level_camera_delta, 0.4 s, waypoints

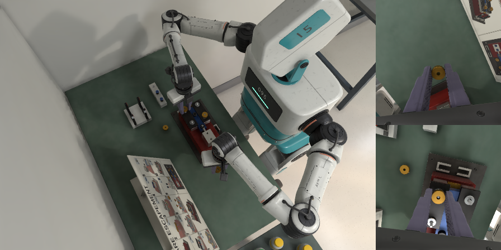R -27 1170 624, 0 100 0, 84 0 55, 24. L 100 1140 345, 0 100 0, -99 0 -15, 25. Base. Camera 2118, -1 91 42, 100 1 0

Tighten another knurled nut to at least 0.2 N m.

R500500500500500500510 L500500500500500500475 B500500500
